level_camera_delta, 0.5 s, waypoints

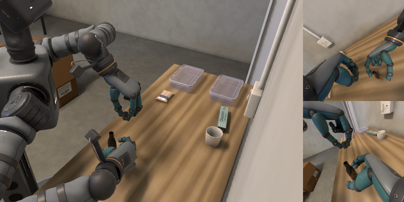R -95 545 524, -46 55 70, 83 0 55, 50, tips 15 14 124, 24 79 125, 6 79 125, -10 40 67, -21 39 60. L -56 453 571, 0 100 0, -95 0 31, 10, tips 14 -32 124, 24 -57 126, 6 -57 125, -10 -41 57, -21 -40 52. Camera 1346, 3 58 82, 100 -4 0

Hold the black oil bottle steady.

R500500500500500500501t500499500i500501499m500500500r500500500l499500500 L463507455499492501490t503485495i497510496m500506497r499498499l500499499
